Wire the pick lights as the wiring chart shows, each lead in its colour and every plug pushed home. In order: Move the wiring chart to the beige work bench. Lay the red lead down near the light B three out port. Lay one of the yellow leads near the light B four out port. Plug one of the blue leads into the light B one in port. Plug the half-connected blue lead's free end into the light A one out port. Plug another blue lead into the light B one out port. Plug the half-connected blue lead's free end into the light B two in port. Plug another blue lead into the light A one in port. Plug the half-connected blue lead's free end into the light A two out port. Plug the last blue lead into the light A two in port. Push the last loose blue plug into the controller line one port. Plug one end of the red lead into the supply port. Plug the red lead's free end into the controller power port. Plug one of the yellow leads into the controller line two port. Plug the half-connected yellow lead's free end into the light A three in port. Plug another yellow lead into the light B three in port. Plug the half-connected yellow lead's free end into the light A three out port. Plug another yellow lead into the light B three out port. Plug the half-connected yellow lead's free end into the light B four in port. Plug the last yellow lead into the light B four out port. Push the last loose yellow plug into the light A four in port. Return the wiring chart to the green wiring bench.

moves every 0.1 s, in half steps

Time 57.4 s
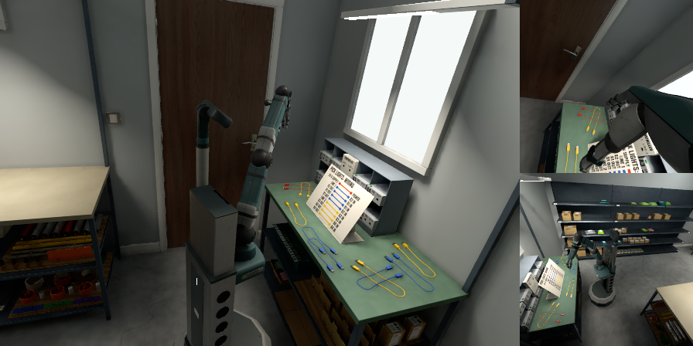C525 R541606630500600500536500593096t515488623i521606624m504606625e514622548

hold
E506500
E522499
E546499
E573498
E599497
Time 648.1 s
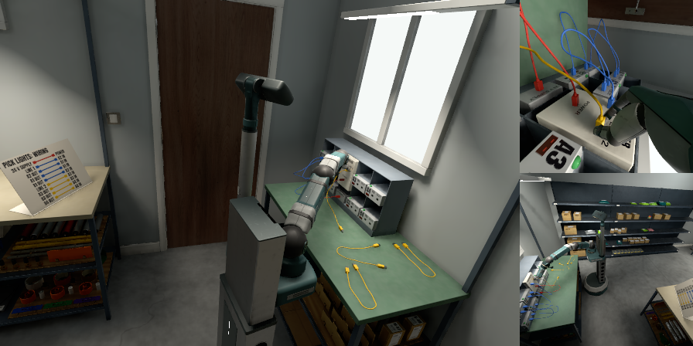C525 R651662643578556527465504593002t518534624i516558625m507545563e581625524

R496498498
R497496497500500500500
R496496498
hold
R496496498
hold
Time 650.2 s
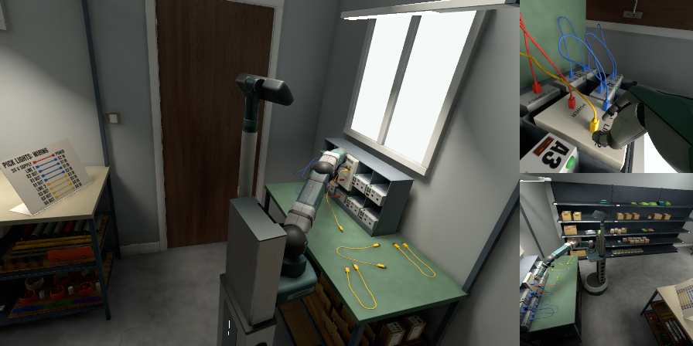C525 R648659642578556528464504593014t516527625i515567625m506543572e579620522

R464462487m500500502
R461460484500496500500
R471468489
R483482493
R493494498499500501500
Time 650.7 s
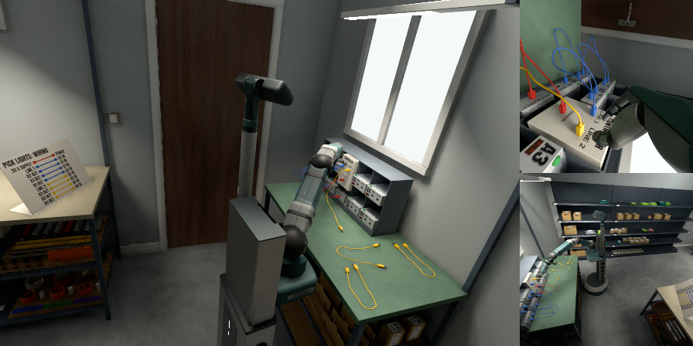C525 R640651639577555530461504592013t515527625i515567625m506543574e574610518

hold
hold
hold
R491486478t500495500i500505500
R480472454
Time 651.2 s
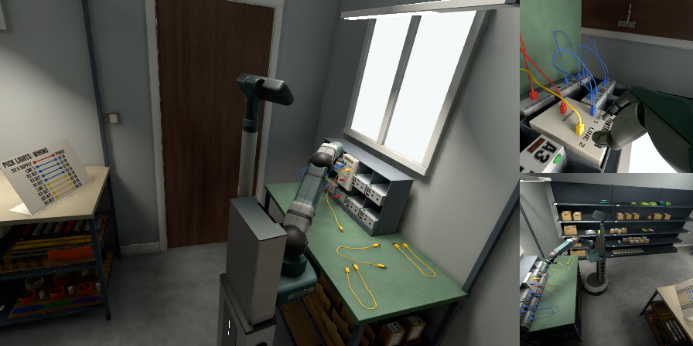C525 R638649636577556530461504592017t515524625i515569625m506543574e573608516

R472460436
R469460433i500502500
R468460432
R467456428
R464456425
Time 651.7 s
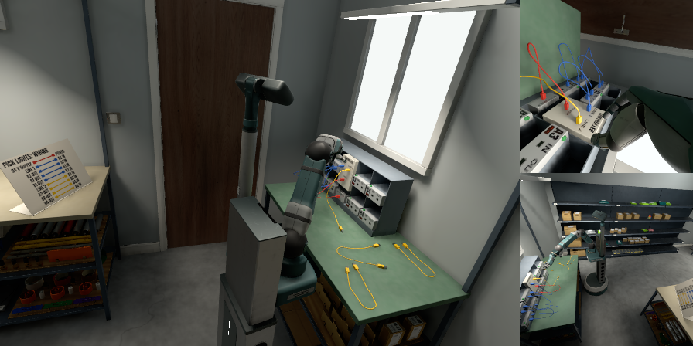C525 R630639619577555531461504592021t515522625i515572625m506543574e565591499

R467460425
R473474428497502503500
R481492434496502504500
R494526443490504507500
R510560451487506509500
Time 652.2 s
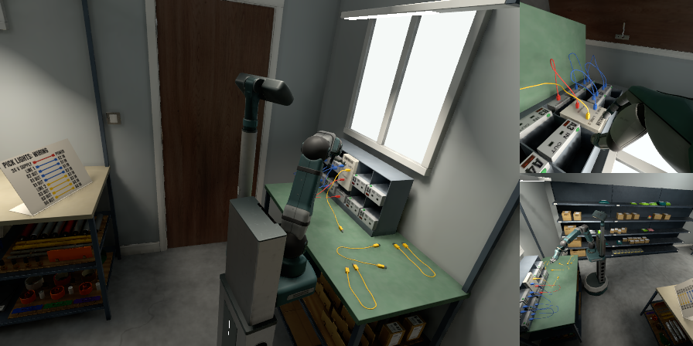C525 R623637599576559526463507593021t515522625i515572625m506543574e558582483

R520586460484510512500
R526602463482510513500
R530608465482510513500
R529606466484512515500
R526604466484512515500
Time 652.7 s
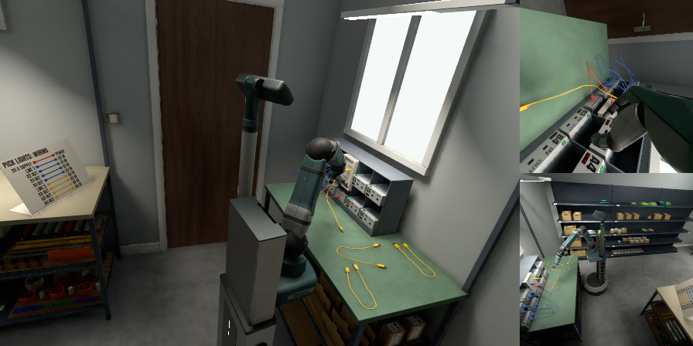C525 R630666588570571509471517594021t515522625i515572625m506543574e563584487

R524598467485510513500
R521582473485508511500
R517566477488506508500
R511542485494504505500
R506522492497504503500
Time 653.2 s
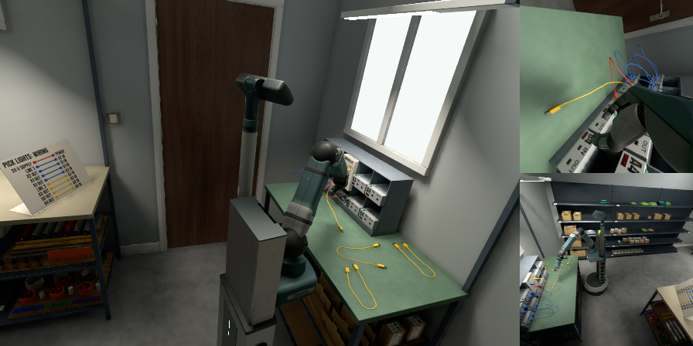C525 R634684582564577498475524594021t515522625i515572625m506543574e569589494

hold
R501502499
R500500500500500500500
hold
R499500499501502501500
R502504496507516510500
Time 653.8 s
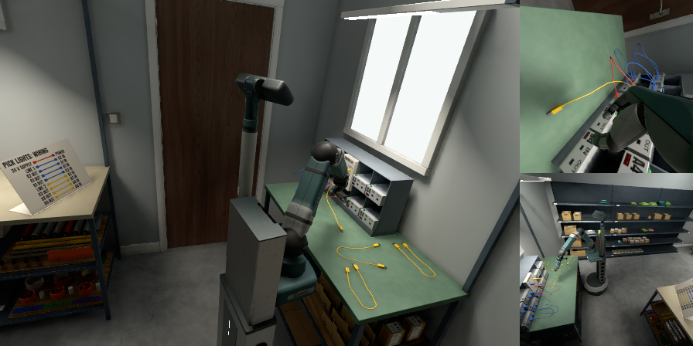C525 R634685582563577497475524594021t515522625i515572625m506543574e569590494

R505510493516532521500
R508514490521544527500
R508516490524548530500
R509516489527552533500
R509518486529554533500
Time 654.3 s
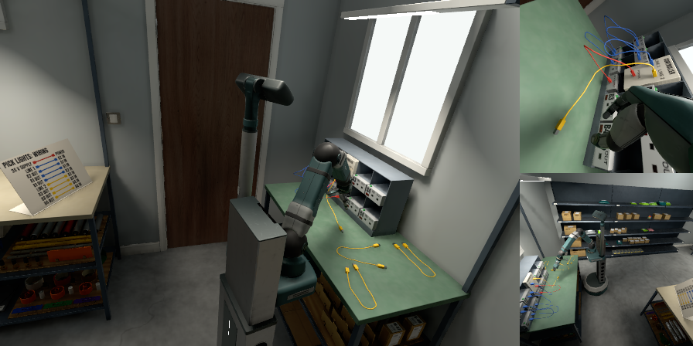C525 R635689579539592493512503599021t515522625i515572625m506543574e572590494

R509518486531556534500
R509518486531556534500
R508518485531554534500
R507520483531554534500
R508520482532554533500
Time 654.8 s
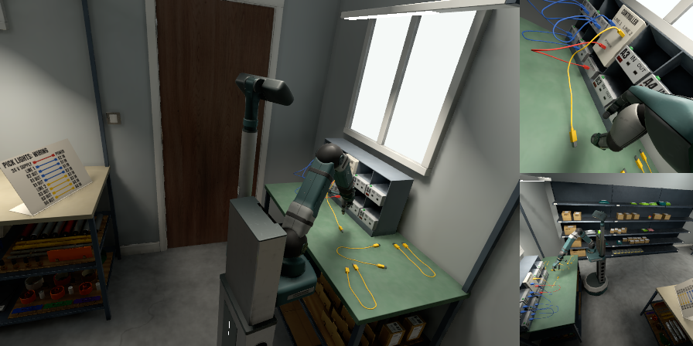C525 R636695576505599512566488574021t515522625i515572625m506543574e574591493

R508520482534554534500
R508522482534552534500
R508526482532550533500
R511532485530546530500
R511538488526538525500
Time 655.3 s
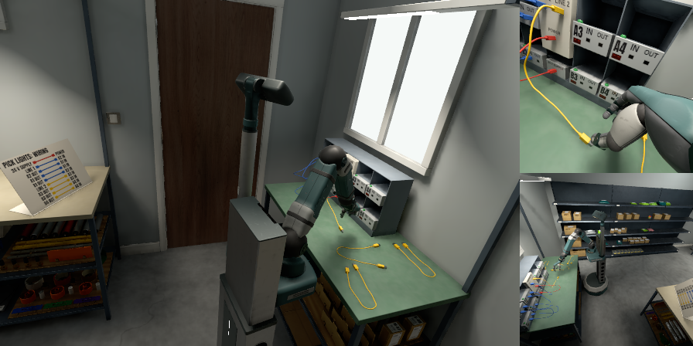C525 R637702573488590543594497533021t515522625i515572625m506543574e577592493

R513546494518526516500
R514554498511516509500
R516552499505508506500
R513546499501504501500
R507530499
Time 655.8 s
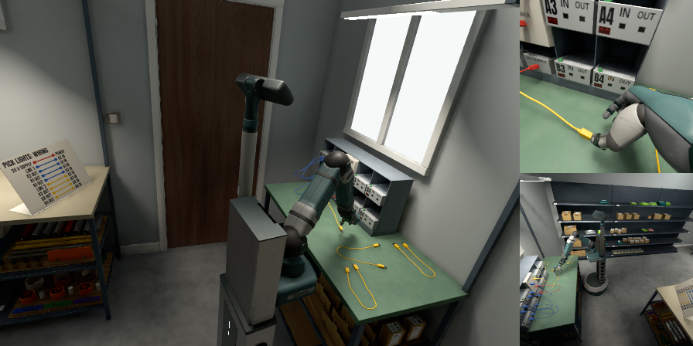C525 R640714573487586550598502522021t515522625i515572625m506543574e584599499

R503516500
R501506499
hold
hold
hold
R498510510500498500500
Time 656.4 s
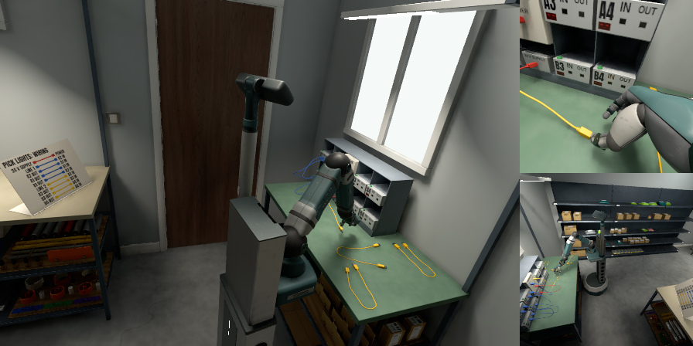C525 R641716573488586550598501522021t515522625i515572625m506543574e585601500

R495524521501496499500
R492534526500494497500
R490536528500494497500
R490530522500494497500
R495524515
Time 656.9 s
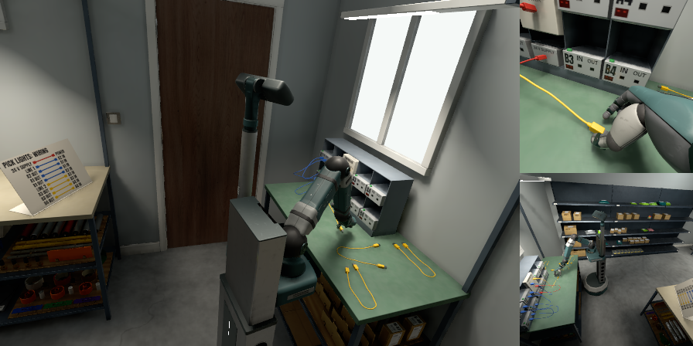C525 R639724579487586549596499527021t515522625i515572625m506543574e587607506

R498518510
R498514507
R498506504500500500500
hold
Rt500506500i500495500
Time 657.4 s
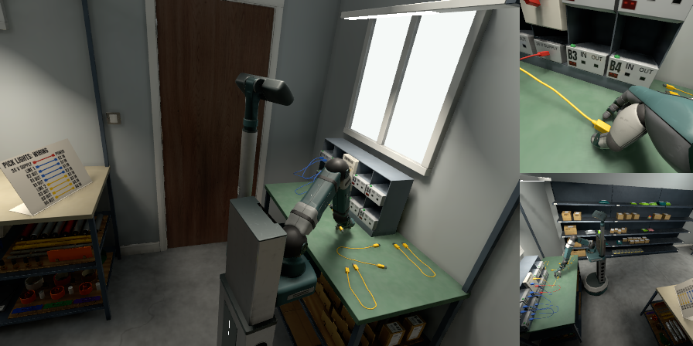C525 R638727581486586549596499527021t515522625i515572625m506543574e588610508

hold
Rt500506500i500495500
Rt500505500i500494500
Rt500505500i500495500
Rt499504500i500494500
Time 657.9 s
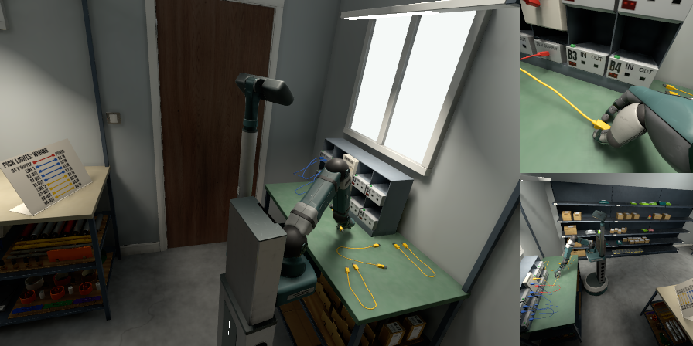C525 R638727581487586550596499527009t516530625i515564626m506543574e588610508

Rt499505500i500494500
Rt500505500i501494500
Rt500505500i501494500
Rt500502499i500497499
Rt501506498i501494498m500500498
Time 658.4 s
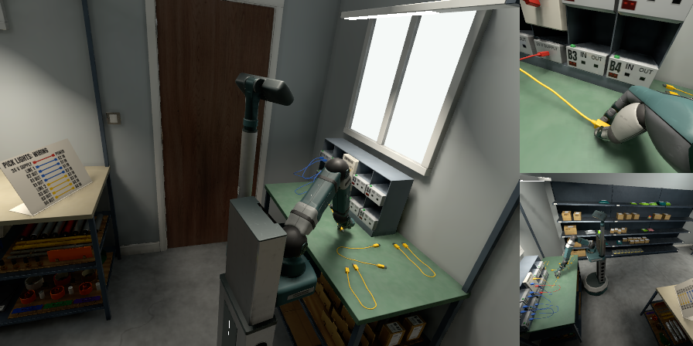C525 R638727581487586550596499527002t515534625i516559626m506543574e588610508

Rm500500497
Rt501508498i501493498m500500497
Rm500500497
hold
Rm500500497
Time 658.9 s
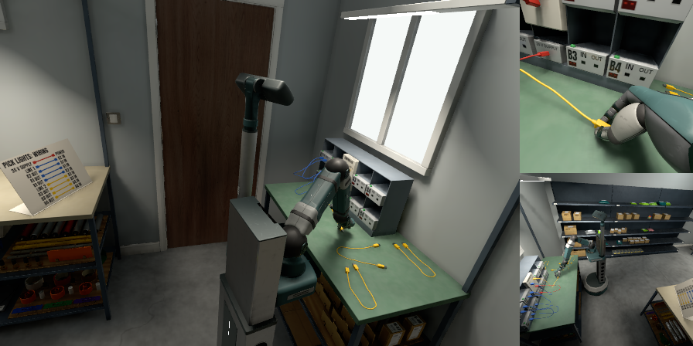C525 R638727581487586550596499527001t515535625i516558626m506544570e588610508

hold
R500500500497498500500m500500497
R500502500488490495500
R500502503478478490500
R498500504471468486500
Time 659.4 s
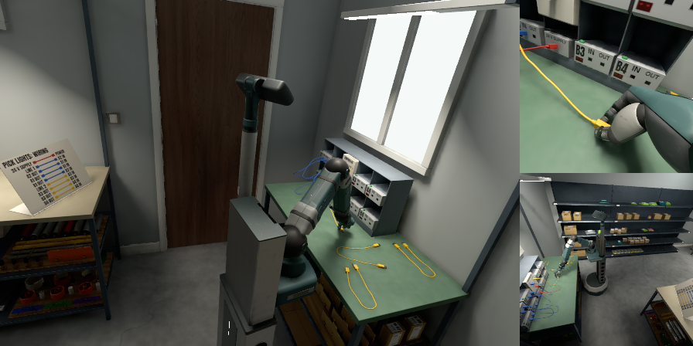C525 R638728581486592538592498538001t515535625i516558626m506544567e588610508

R498498504465460483500
R497498506466454480500
R495498507469452477500
R495498507472452474500
R496500504474450475500
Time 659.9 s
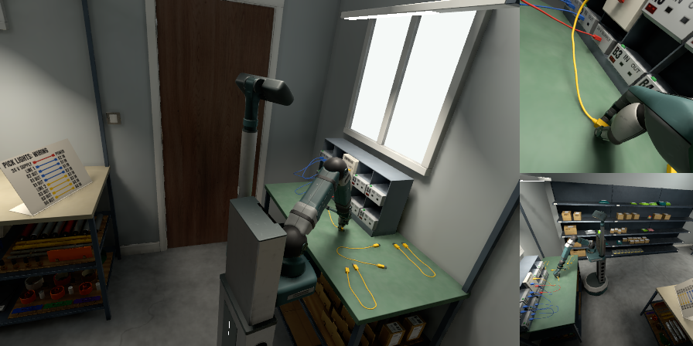C525 R638727581498600505567498575001t515535625i516558626m506544567e587609509

R494502503476450473500
R494500505479450471500
R493500504483450467500
R493502501485452465500
R492502500486452464500
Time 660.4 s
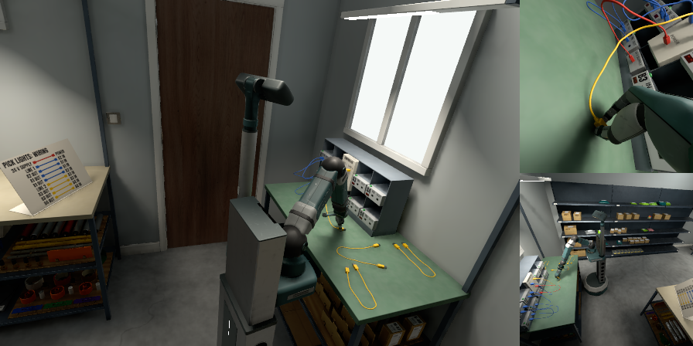C525 R638728581530595493525499597000t516536624i516558626m506544567e585609510

R492504500488454463500
R493504498488456460500
R493506498489456458500
R492508497491458457500
R493508495492462456500
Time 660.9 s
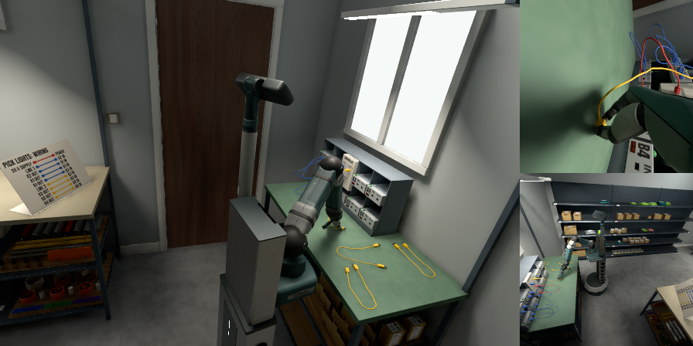C525 R637728581562578502488506599000t516536624i516557626m506544567e583609512

R496508496495468462500
R496506496496476469500t499504499
R497504497498488483500
R499504499500496494500
Rt500506498i501494498
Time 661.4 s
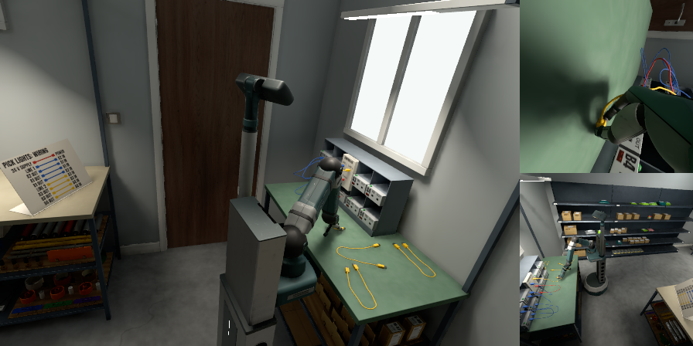C525 R637728581578562513473514595000t515535625i516557626m506544567e583611513

hold
hold
hold
Rt501509498i502492498
Rt501514496i502487496m500501499
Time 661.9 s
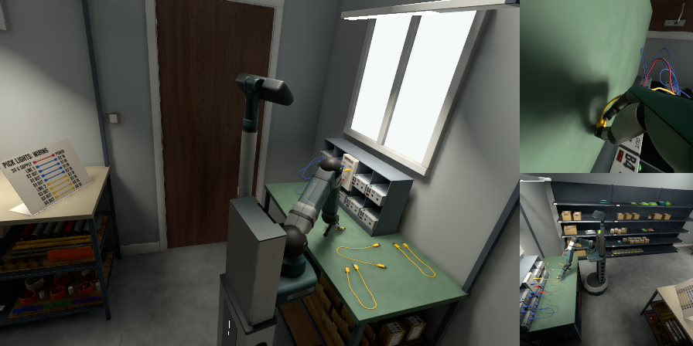C525 R637728581578561513473514595001t515534625i516557626m506544567e583611513

Rt502518494i503483494m500501498
Rt502518494m500501498
Rm500500498
Rt502518494m500500498
hold
hold
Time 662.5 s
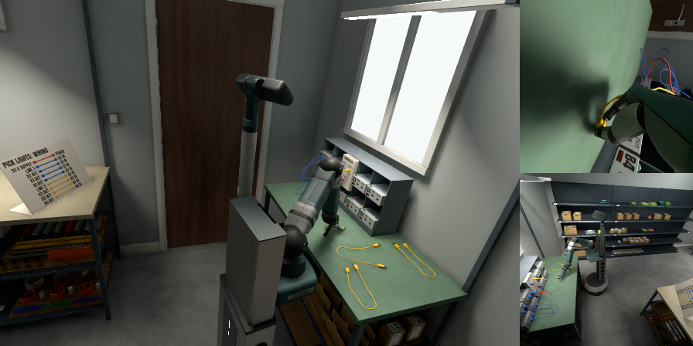C525 R637728581578561513473513595001t515534625i516557626m506545563e583611513

R500488500
R500472500
R503458500
R503452500
R501446501
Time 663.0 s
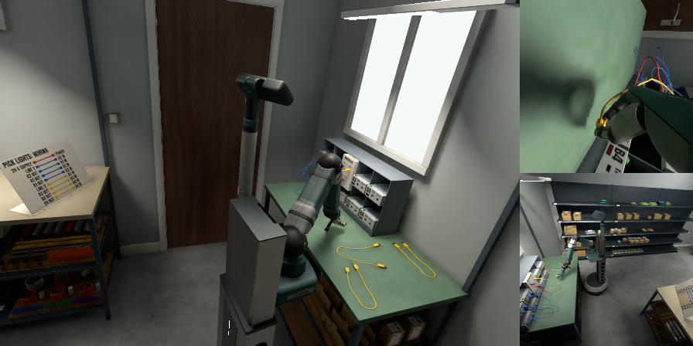C525 R637719581578562513473514595001t515535625i517557626m506545563e580606510

R501448501
R501462501
R503480500
hold
R500498500
R500498500
hold
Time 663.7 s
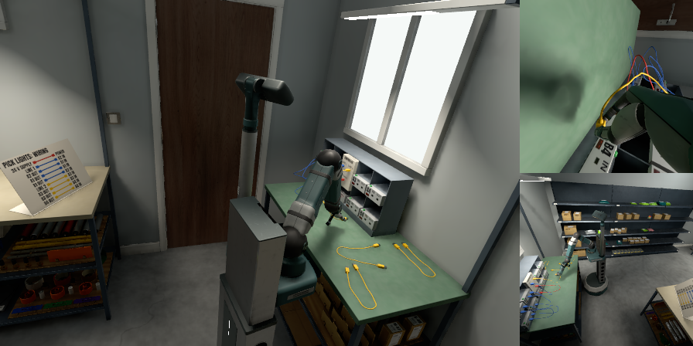C525 R637712581577562513473514595001t515535625i517557626m506545563e578601506

hold
R501484507520508501500
R501464516542516505500
R500452518555518507500
R500448518562518509500
